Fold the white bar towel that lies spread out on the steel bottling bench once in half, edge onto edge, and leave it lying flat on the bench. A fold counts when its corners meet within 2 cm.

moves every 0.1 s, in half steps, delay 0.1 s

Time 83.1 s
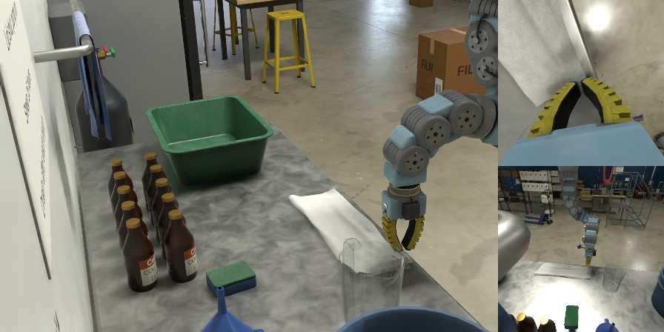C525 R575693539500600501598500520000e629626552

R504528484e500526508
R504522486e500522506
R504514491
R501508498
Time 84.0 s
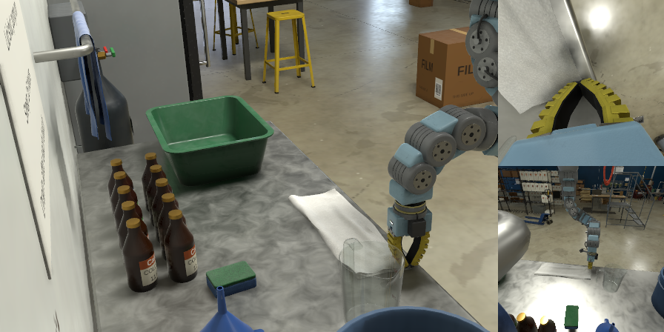C525 R575697536500600500598500519000e629630554

R497460503500508500500
R488424510500516500531
R467420524500518500500e474452482
R446434543502518499521e453456488
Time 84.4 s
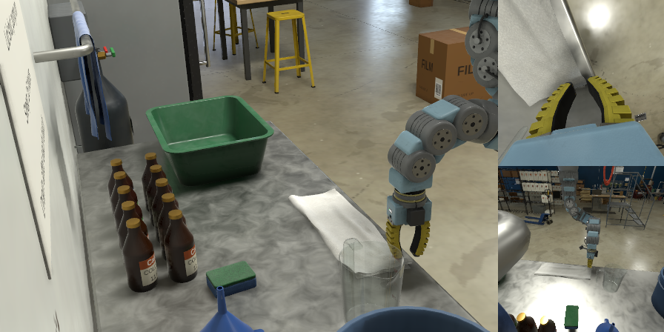C525 R573686538499600499599501512036e628623551

R434448552501518498500e435470500
R427454556501520498522e425478507
R423460559502520499500e424474509
R425466559502520499523e422468512
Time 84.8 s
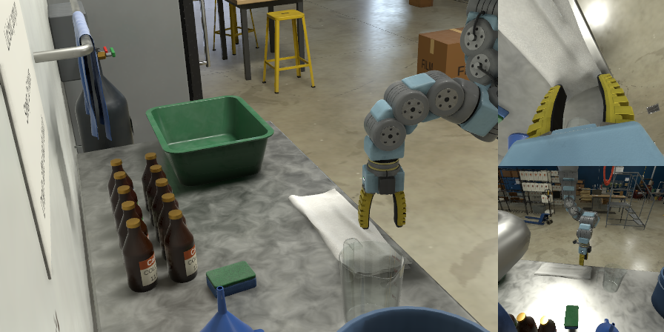C525 R558675550500600500600500497071e612617552

R425468557502520499500e421468516
R427472552500516500500e425472521
R455484533500510500500e454484515
hold
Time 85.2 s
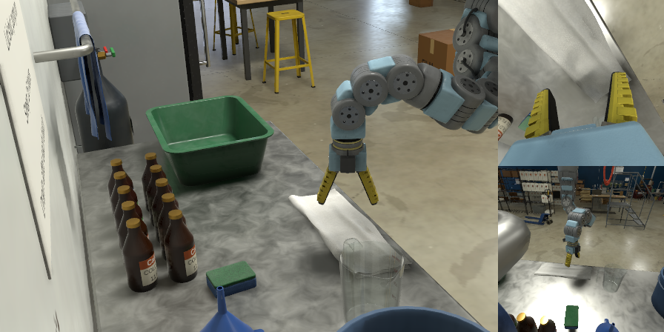C525 R542668562500600500599500484089e598611556

hold
hold
R500500500
hold
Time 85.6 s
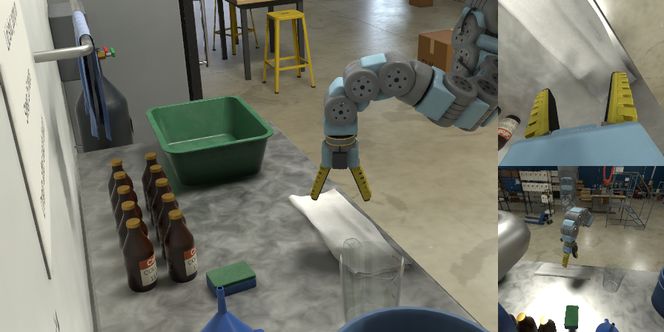C525 R542668562500600501599500483089e598611556

hold
hold
hold
hold
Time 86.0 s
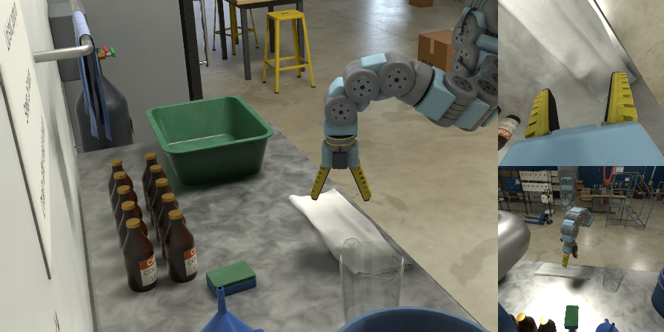C525 R542668562500600501599500483089e598611556

hold
hold
hold
hold
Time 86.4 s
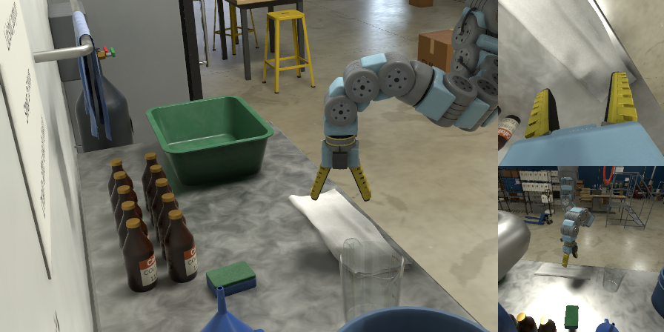C525 R542668562500600501599500483089e598611556

done
